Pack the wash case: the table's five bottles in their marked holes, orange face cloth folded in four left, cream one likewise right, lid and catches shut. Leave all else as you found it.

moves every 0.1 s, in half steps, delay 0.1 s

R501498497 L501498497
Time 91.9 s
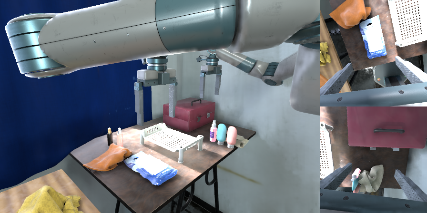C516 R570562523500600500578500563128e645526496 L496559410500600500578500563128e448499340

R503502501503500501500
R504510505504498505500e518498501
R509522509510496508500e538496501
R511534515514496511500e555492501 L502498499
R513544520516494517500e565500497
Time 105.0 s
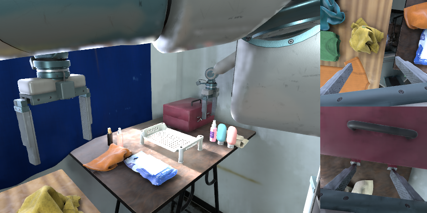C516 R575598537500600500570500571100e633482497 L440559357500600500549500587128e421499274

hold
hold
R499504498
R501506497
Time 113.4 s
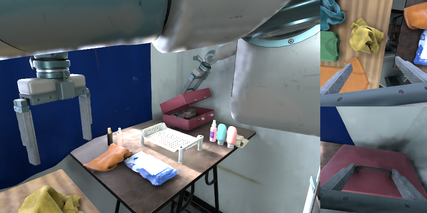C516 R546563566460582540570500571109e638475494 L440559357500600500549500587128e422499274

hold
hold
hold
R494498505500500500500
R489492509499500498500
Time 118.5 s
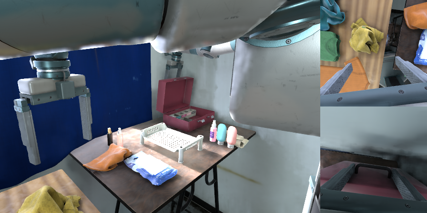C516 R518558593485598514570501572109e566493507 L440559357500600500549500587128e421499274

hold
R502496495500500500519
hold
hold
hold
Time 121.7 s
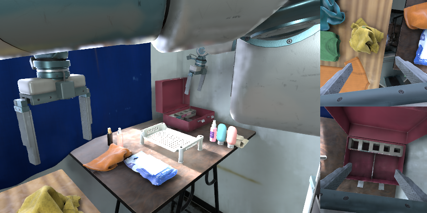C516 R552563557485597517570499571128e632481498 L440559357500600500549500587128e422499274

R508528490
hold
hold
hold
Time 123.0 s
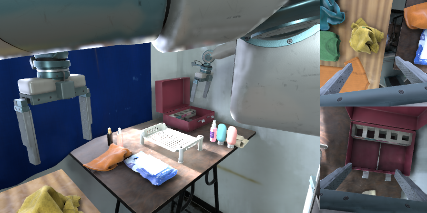C516 R559572541486598516570498571128e639475493 L440559357500600500549500587128e422499274

R538502404496500500500
R538500404
R538500404497500499500
R538500404
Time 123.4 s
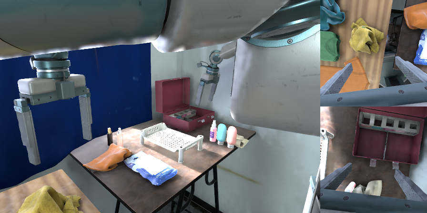C516 R564573528486598515570499571128e645467489 L440559357500600500549500587128e422499274

R536502405497500497500
R535502407
R535502407
R535502407497500499500
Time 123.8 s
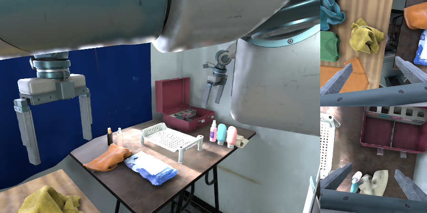C516 R571573511487598514570499571128e649461484 L440559357500600500549500587128e421499274

R535500412496498500500e522480475
R530500421
R524500437
R517500451
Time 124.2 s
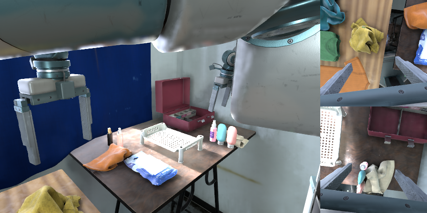C516 R576574499488598513570499571128e653457480 L440559357500600500549500587128e421499274

R510498469
hold
R503498492
hold
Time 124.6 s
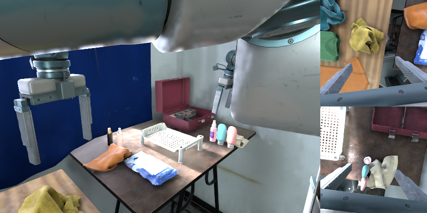C516 R578574491487598512570500572128e654455478 L440559357500600500549500587128e421499274

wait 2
L501496497
R501500497e494502507 L501492497e500494500
Re492498512 L501484497e500486500
L501476497e500478500
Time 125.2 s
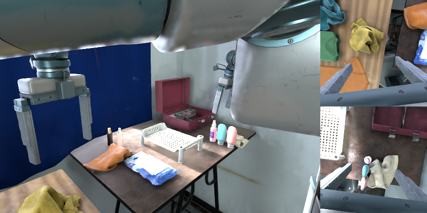C516 R579574491488599512570500572128e654455478 L440558357500600500549500587128e421499274

Re487492519 L501468497e499468503
Re485488520 L501462497e500462500
Re482486523 L501454497e500456500
R501500497e480486524 L501450497e500452500
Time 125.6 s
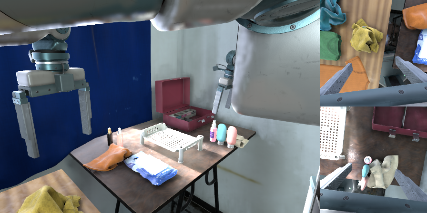C516 R578574491487598512570500572128e653453480 L440554357500600500549500587128e422494274

Re480484524 L501446497e500448500
Re478484525 L501444497e498446501
Re478482525 L501444497e500446500
Re479484522 L501448497e500448500
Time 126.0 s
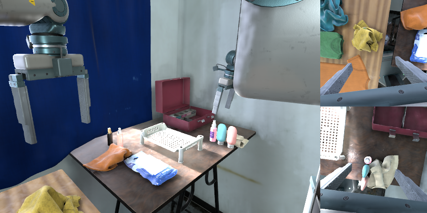C516 R578574491487599512570500572128e650450484 L440546357500600500549500587128e422486274

R501496497e480484520 L501452497e500452500
Re481488517 L501458497e500458500
Re484490514 L501464497e500466500
R501496497 L501470497e500474500
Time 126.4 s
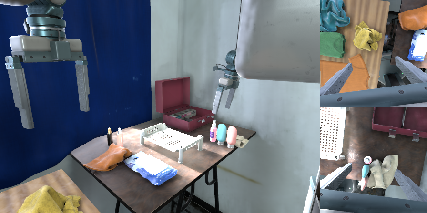C516 R578574491487599512570500572128e647447487 L440538357500600500549500587128e422478274

L501480497e500482500
hold
hold
hold
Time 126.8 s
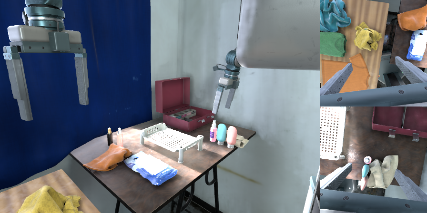C516 R579574491488599512570500572128e646446489 L440534357500600500549500587128e422474274

R506500489503500501495
R513502479507500506500
R519504465511500510495
R525506454515502513500
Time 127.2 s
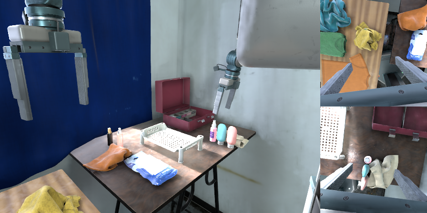C516 R579574491487598512570500572123e646446489 L440534357500600500549500587128e422474274

R528508446516502517495
R532512440519500518500
R531518438520500520495 L500498496
R529524439521500521500
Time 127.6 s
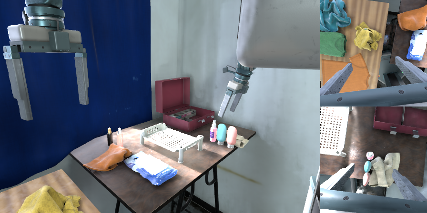C516 R584576483479595522570499571113e649446487 L440534357500600500549500587128e422474274

R526532447521500521495
R524540452521500521500e448574541
R520544461518498520495
R515544465515498519500
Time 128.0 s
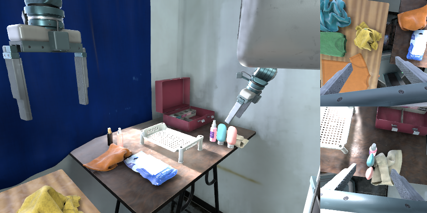C516 R589581474469589533571498571103e646454489 L440534357500600500549500587128e422474274

R510536474514500516495e446582526
R508526479509500511500
R507516486505500506495
R505506491503500503500
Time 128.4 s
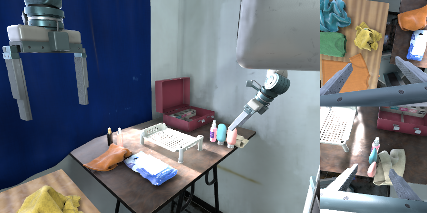C516 R591588470461583539570500571093e636468495 L440534357500600500549500587128e422474274

R502500495501500502495
R501498497
R500498500500500500495
hold
